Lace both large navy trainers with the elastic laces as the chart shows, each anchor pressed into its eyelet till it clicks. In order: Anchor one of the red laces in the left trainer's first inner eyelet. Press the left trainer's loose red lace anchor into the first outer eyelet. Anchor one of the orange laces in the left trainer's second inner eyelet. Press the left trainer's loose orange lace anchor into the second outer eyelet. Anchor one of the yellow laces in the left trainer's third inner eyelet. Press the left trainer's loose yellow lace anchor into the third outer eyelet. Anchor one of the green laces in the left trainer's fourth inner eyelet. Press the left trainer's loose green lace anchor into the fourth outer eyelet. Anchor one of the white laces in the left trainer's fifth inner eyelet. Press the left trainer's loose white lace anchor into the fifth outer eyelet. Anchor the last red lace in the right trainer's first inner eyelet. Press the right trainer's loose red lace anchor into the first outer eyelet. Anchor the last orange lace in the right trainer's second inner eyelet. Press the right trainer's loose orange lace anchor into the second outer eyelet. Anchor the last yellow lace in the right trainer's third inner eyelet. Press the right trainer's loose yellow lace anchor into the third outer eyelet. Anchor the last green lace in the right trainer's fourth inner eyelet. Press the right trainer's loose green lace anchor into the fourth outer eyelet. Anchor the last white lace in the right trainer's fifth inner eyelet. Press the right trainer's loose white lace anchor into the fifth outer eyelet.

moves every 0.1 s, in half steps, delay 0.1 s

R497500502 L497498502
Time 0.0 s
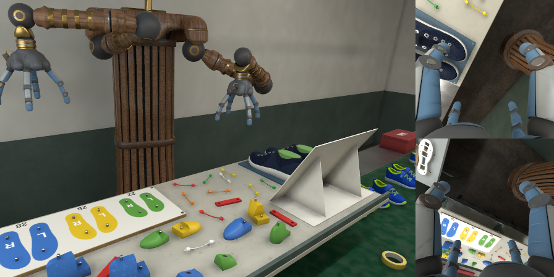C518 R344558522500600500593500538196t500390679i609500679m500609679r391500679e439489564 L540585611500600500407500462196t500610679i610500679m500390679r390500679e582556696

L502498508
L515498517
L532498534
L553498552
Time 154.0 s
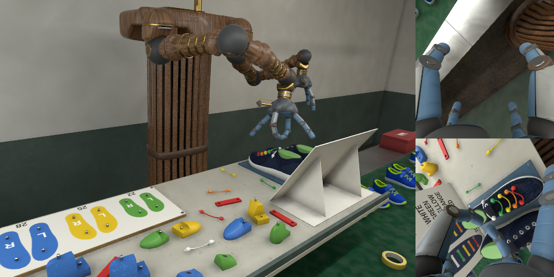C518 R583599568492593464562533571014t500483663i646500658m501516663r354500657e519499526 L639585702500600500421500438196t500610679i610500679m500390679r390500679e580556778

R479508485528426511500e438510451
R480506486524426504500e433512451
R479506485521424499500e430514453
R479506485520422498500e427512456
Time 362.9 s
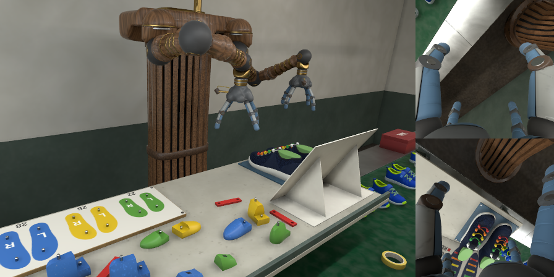C518 R539590595500600500588500547196t500390679i646500658m500610679r354500657e488498506 L639585703500600500421500438196t500610679i610500679m500390679r390500679e581556778

hold
hold
hold
hold
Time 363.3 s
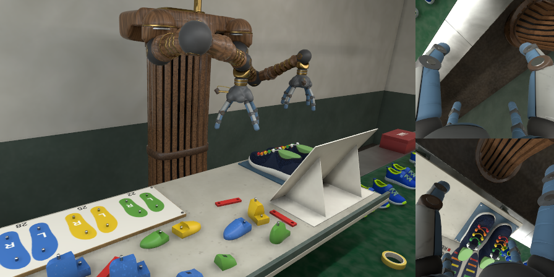C518 R539590595500600500588500547196t500390679i646500658m500610679r354500657e488498506 L639585703500600500421500438196t500610679i610500679m500390679r390500679e581556778

done
